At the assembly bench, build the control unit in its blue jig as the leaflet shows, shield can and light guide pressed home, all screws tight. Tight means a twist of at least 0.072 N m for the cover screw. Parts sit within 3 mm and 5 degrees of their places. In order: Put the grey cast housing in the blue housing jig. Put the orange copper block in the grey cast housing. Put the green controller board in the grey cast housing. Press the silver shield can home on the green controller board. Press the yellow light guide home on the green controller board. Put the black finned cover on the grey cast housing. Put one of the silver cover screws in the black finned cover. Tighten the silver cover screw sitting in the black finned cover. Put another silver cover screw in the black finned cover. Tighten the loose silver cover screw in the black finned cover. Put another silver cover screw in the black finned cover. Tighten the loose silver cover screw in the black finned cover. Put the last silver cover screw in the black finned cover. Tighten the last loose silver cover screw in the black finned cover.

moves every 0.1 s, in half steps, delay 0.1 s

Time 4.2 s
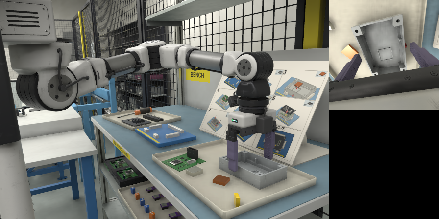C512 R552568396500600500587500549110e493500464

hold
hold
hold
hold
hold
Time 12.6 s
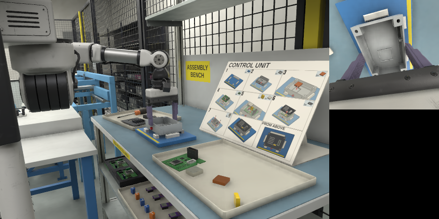C512 R498563482500600500410500456090e408493482

R500498500
hold
hold
hold
hold
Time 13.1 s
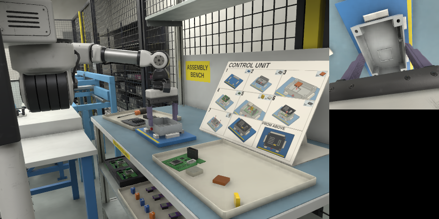C512 R498563482500600500410500456090e408493482

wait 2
R500500498
hold
R500502500
hold
R500502500
R500504500500502500500
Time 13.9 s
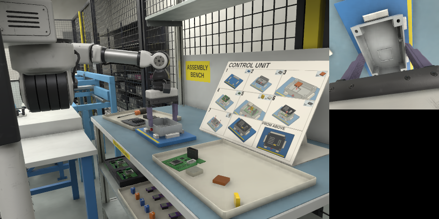C512 R498563482500600500410500456090e408493482

R500506500
R502506500
R500504500
R500502500
R500504500
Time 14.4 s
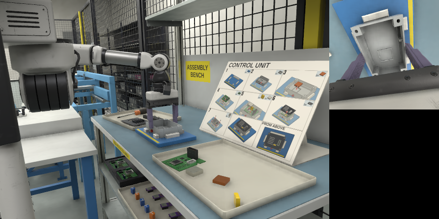C512 R498565482500600500410500457090e408494483

hold
R500498500
hold
hold
hold
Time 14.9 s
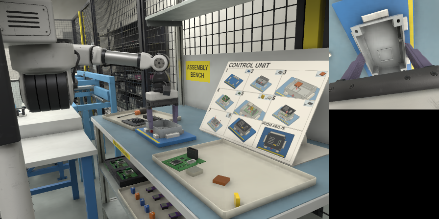C512 R498565482500600500410500457090e408494483

hold
hold
R500500500500500500515
hold
R502500500
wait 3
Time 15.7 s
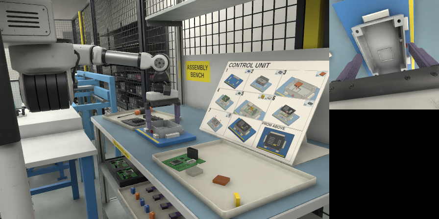C512 R498565482500600500410500457105e409494483

R498482500
R500466496500500500460
R509458475500508500460
R519460448500516500460
R533474415500528500460
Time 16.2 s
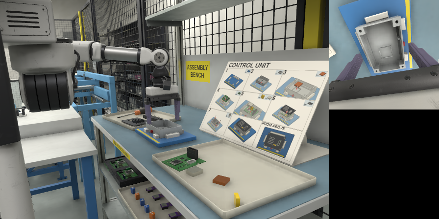C512 R499558478500600500408500460092e410490482

R541492391500536500460
R544500384498540500500
R542500384498540500500
R542500382500540500500e590500509
R542500378500540500500
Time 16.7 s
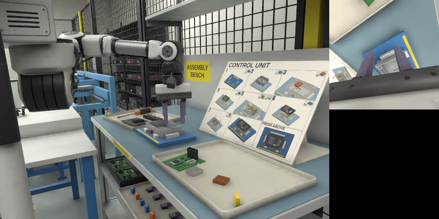C512 R510556450500600500400500492045e429488484

R541504373498540500500
R539508373498540500500
R540508375500538500500
R544506380500538500500
R546504382498540500500e625508458
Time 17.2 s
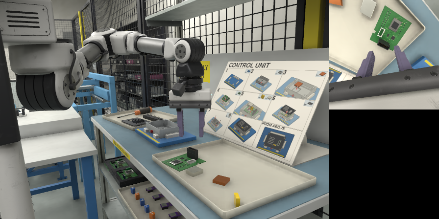C512 R520557416499600501404499529045e461486479

R543504386498540500500e617512451
R538510395500538500500e606512446
R535518411500532498500e587516450
R524534442498520498500e560522464
R511548471
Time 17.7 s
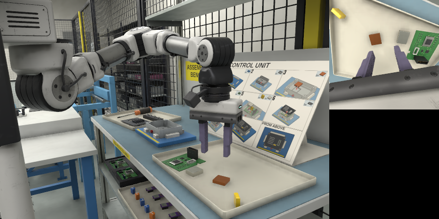C512 R531560389500600501419499558045e487490466

R503548492
R500536498
R500520502
hold
hold
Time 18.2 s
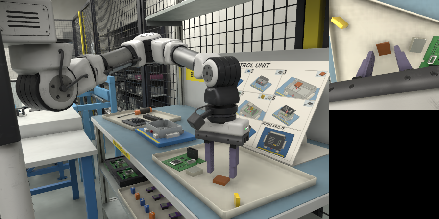C512 R531570387500600500419500559045e489494466

hold
R498506498500502500500
R496514498
R496516498500502500500
R496512498500500500476
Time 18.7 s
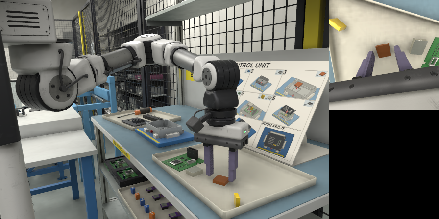C512 R531572387500600500420500560045e490495466

R496508498
hold
hold
R502500500
hold
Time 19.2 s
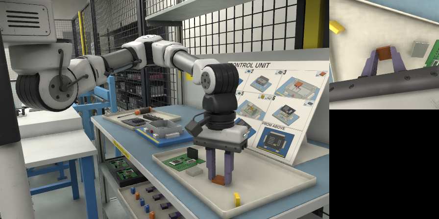C512 R531573387500600500420500560029e490495465

R500500500500502500500
hold
hold
R500484502
R500464504
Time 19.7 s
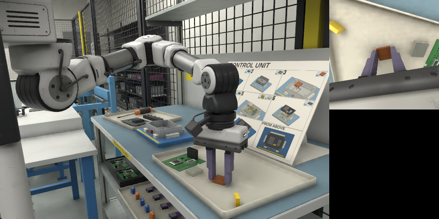C512 R531572387500600500420500561029e490495466

R499444512
R493436525
R480444556500506500500
R467462585500514500500
R464478605500516502500e398508560
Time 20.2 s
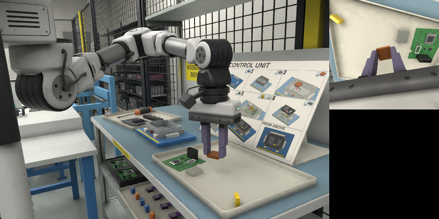C512 R527558398500600500423500564029e476488473

R463488613500516502500e392520556
R459494614502516500500
R455496612502516500500
R457496612500516500500
R459498614500516500500
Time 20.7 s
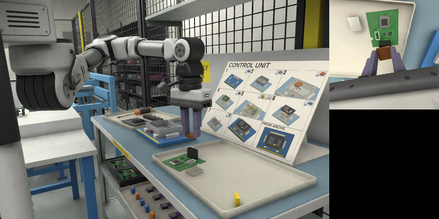C512 R516556428500600499434500575029e445493485

R459500614502516500500
R457498612502516502500
R455498614500516502500
R454496620500516500500e408526493
R458496620502516500500
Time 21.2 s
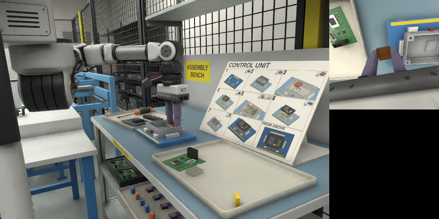C512 R504556459500600499446501584029e418499486

R460496619502516500500
R463504609502516500500
R465516593500514500500
R476532560
R489546527502504500500
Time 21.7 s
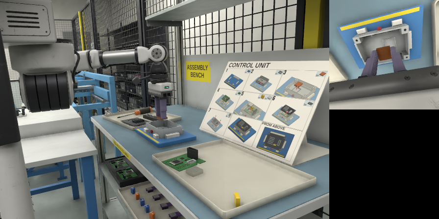C512 R495559485500600499456501590029e405504484

R497542508
R500530500500500500500
R502516498
hold
R500502500
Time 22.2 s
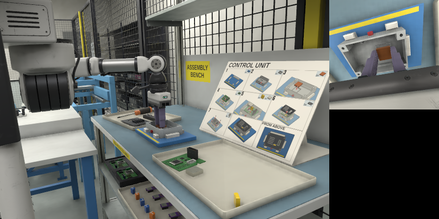C512 R495566486500600500457500590029e404508484

R500500500
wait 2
R502500500
R502502500
R502506500
R500510500
R500510502
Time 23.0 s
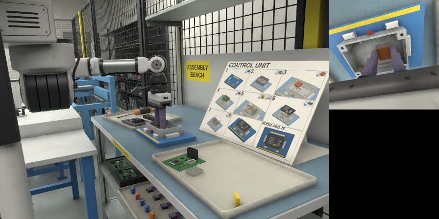C512 R495567486500600500457500590029e405508484

R500506502
R500504500
R500506500
R500506500
R500500500
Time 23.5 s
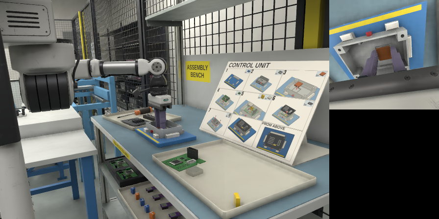C512 R495568486500600500457500590029e405509484

hold
hold
hold
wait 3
R500500500500498500500
R498502498
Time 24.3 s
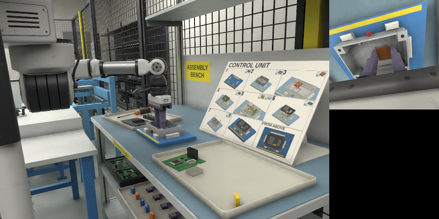C512 R495568486500600500456500590029e405509484

hold
R500504500
R502504500
R502506500
hold
R500500500
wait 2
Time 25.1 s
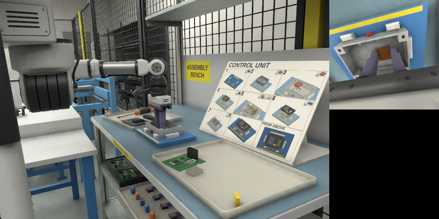C512 R495569486500600500456500590029e405509484

hold
hold
hold
R500500500500500500515
R500500500500500500509
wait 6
R500486498
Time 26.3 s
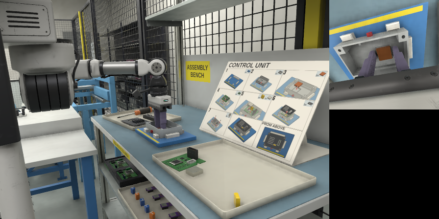C512 R495569486500600500456500590038e405509484

R500470498
R501452494
R503442486500502500490
R511450465500520500500
R520466442500540500500
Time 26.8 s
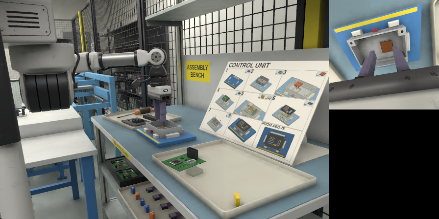C512 R496557482500600500461500592034e406503484

R532482417500558500500
R542490400500568500500
R545494392500572500500
R543496390500572500500
R543496390500572500500
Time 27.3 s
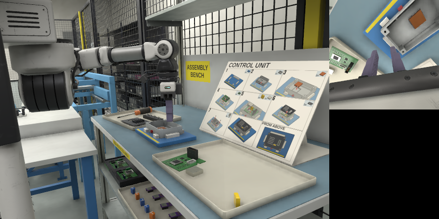C512 R506554456500600501520499598028e422501487

R543494390498572500500e600506506
R541492389498572500500e604506500
R537496393500570500500e605504494
R531506413500558500500
R524520436498544500500
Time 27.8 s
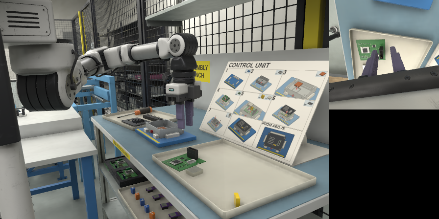C512 R516553428500600501574499567028e448502487

R514536463498524500500
R504548482
R501544494
R500534498
R500520500
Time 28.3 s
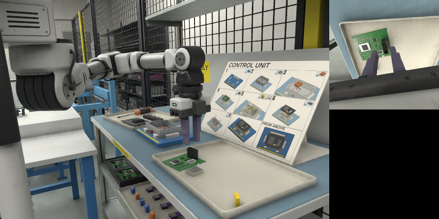C512 R518563423500600500581500559028e453507486

hold
hold
R502500500
hold
hold
R500512502
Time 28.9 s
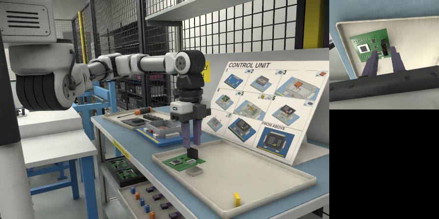C512 R518564423500600500581500559028e454507486

R500524504
R500528502
R500522502500502500472
R500514500
R502504502
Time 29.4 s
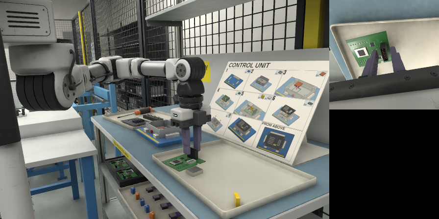C512 R518570423500600500581500558028e453510486

hold
hold
hold
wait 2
R498486500
R498466502
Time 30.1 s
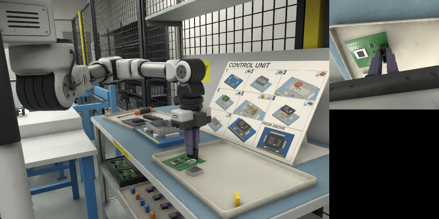C512 R518570424500600500581500558011e453509486

R495444510
R494432520500502500500
R488440537500516500500
R483456553500534500500
R482472559500560500500
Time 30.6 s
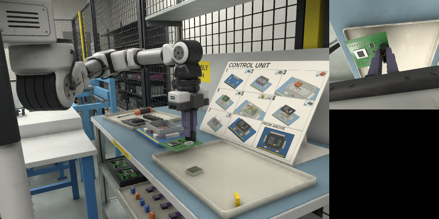C512 R516556429501600500586499551011e445504487

R482482559502582502500e457526508
R481486572502594502500e445508505
R477484588500596500500e428492501
R468480595500596500500e420490498
R463480595500596500500e424486493
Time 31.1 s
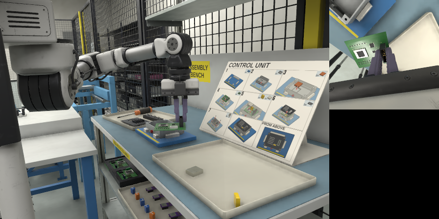C512 R511550449501600500597499477011e428506488

R465482593502596500500e427472489
R467486589502594500500e437476488
R473496572502580500500e457498492
R481512552500560500500
R491532533500534500500
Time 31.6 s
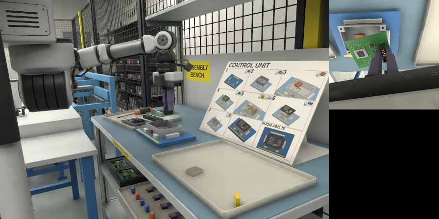C512 R502547471501600500551499414011e414504486

R496544518
R499540506
R500530500
R500518498
hold
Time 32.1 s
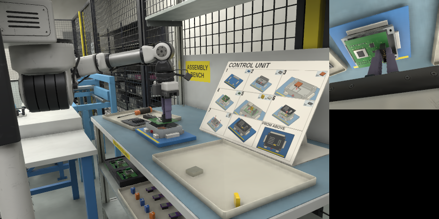C512 R502557475500600500543500410011e412509486

R500502498
hold
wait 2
R500500498
R502502498
R502506498
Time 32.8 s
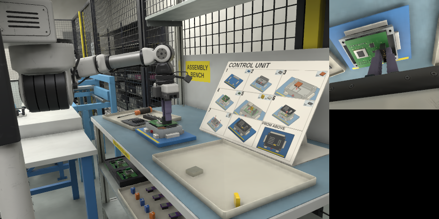C512 R502557474501600500543499410011e413509486

R500510500
R500512500
R500512500
R500512500
R500510500
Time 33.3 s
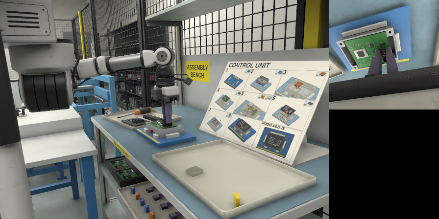C512 R502560474501600500543500410011e413511486

R498510500
R500510500
R500510500
R502508500
R500506500
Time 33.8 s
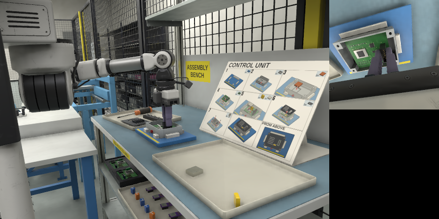C512 R502563474501600500543500410011e412512486

R500506500
R500506500
R500506500
hold
R500500500500500500500
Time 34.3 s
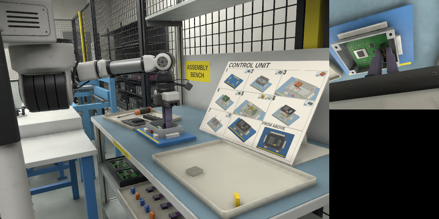C512 R502564474500600500543500410011e413512486

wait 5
R500500500500500500514
R500500500500500500509
hold
hold
hold
hold
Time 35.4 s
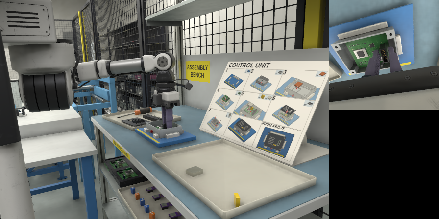C512 R502564474500600500543500410020e413512486

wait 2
R500484500
R500468498
R501456488
R505452472500500500522
R512466439500496500500
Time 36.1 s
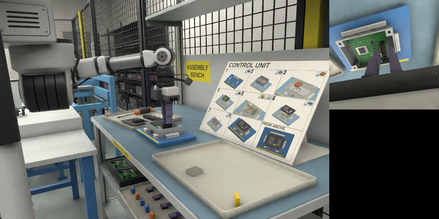C512 R502557472500600500543500410020e414508486

R517486407500492500500
R523498390500492500500
R523500386500492500500
R524500384498492500500
R524502380498494500500
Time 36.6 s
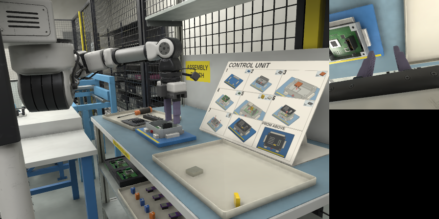C512 R507554447500600501549500413042e429503488

R528506380498494500500
R530508380500492500500
R530508380500492500500
R526510384498492500500
R520522397498494500500
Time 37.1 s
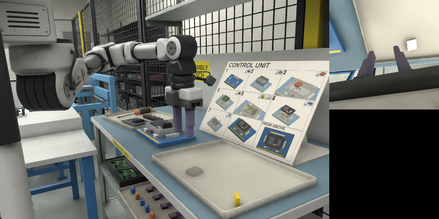C512 R514555415500600501555501416042e459497483

R516534417498496500500
R511546451
R504552478
R501546494
R500534498
